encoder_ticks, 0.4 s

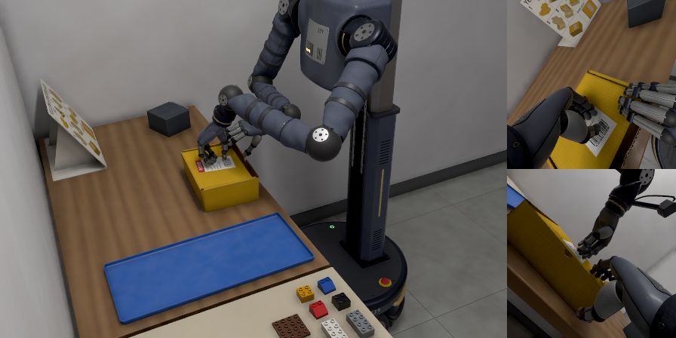R joints 18 24 -84 116 122 86 -108, 404 -22 859, 67 -13 -73, 74 19 64, 72, tips 15 3 124, 21 90 125, 4 90 125, -13 91 121, -27 92 108. L joints 52 29 -65 106 49 -79 33, 482 39 895, -21 6 -98, -80 56 21, 15, tips 15 -31 124, 21 -61 126, 4 -61 125, -12 -63 122, -28 -65 109. Torso joints 728. Base. Camera 941 1440 1733, -32 -79 -52, -91 41 -5
2251,2320,1097,3372,3441,3023,819,72,15,3,124,21,90,125,4,90,125,-13,91,121,-27,92,108,2638,2379,1310,3250,2611,1155,2421,15,15,-31,124,21,-61,126,4,-61,125,-12,-63,122,-28,-65,109,728,0,0,2048

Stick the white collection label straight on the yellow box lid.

2252,2320,1102,3366,3459,3021,815,57,15,4,125,21,81,126,4,90,125,-13,91,121,-27,92,108,2672,2338,1323,3122,2642,1183,2342,19,15,-31,124,21,-67,127,3,-64,126,-12,-63,122,-28,-65,109,727,0,0,2048
